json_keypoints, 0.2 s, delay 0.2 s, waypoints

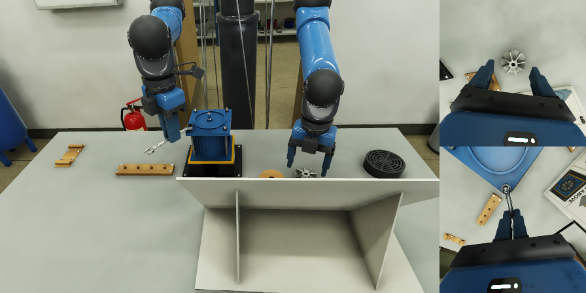R 551 -163 167, 0 0 -100, 69 72 0, 10. L 536 174 46, 0 0 -100, 40 92 0, 76. Camera 1042 -4 525, -78 -7 -63, -5 100 -6
{"right": {"points": [551.5, -163.4, 287.5, 541.1, -173.7, 167.5, 561.6, -152.3, 167.5]}, "left": {"points": [536.1, 173.7, 165.8, 555.6, 217.6, 45.8, 517.0, 129.7, 45.8]}}

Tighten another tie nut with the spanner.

{"right": {"points": [539.8, -171.1, 287.5, 528.3, -178.5, 167.5, 551.1, -164.6, 167.5]}, "left": {"points": [536.1, 174.4, 166.1, 555.2, 218.4, 46.0, 517.0, 130.2, 46.1]}}
